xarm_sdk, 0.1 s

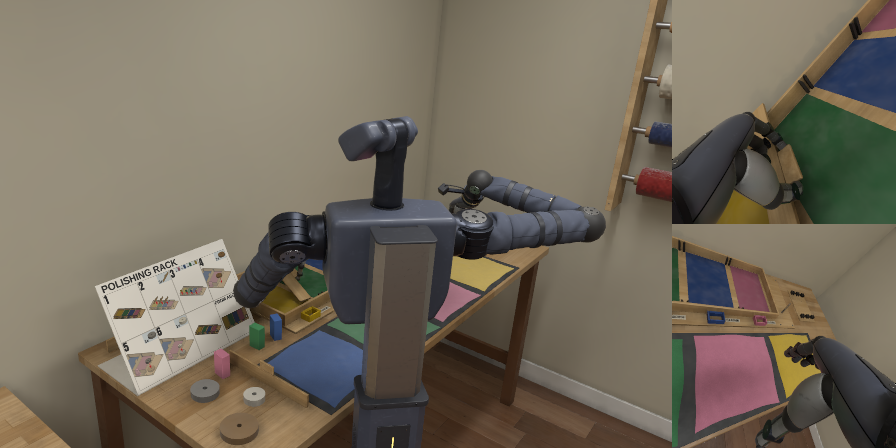R 420 -321 287, 0 0 -100, 100 0 0, 96, tips 15 -12 123, 21 106 124, 4 106 125, -13 107 122, -28 104 102. L 631 171 53, 14 6 -99, -91 -39 -15, 29, tips 15 -16 125, 16 -75 125, 6 -45 63, -10 -43 56, -22 -42 51. Base. Camera -1253 326 1009, 91 -14 -38, -14 -99 4
right.set_servo_cartesian([420.0, -320.9, 287.1, -180.0, 0.0, 90.0])
right.set_gripper_position(850)
right.move_thumb(15.0, -12.0, 123.1)
right.move_index(21.1, 105.6, 124.2)
right.move_middle(4.0, 106.2, 125.3)
right.move_ring(-12.5, 106.7, 121.6)
right.move_little(-28.2, 104.4, 102.2)
left.set_servo_cartesian([630.7, 171.0, 53.4, -171.5, 0.1, -66.5])
left.set_gripper_position(259)
left.move_thumb(15.1, -15.6, 124.5)
left.move_index(15.6, -75.2, 125.3)
left.move_middle(6.2, -44.5, 63.1)
left.move_ring(-9.9, -42.8, 56.0)
left.move_little(-21.8, -42.0, 51.1)
base.move(0.0, 0.0, 0.0)

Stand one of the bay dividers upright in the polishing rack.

right.set_servo_cartesian([419.9, -320.8, 287.1, -180.0, 0.0, 90.0])
left.set_servo_cartesian([627.1, 174.5, 64.3, -171.5, 0.1, -66.6])
left.set_gripper_position(121)
left.move_thumb(15.4, -31.5, 122.3)
left.move_index(17.0, -60.5, 122.4)
left.move_middle(6.2, -44.1, 63.1)
left.move_ring(-10.0, -43.0, 55.8)
left.move_little(-21.4, -42.1, 51.2)
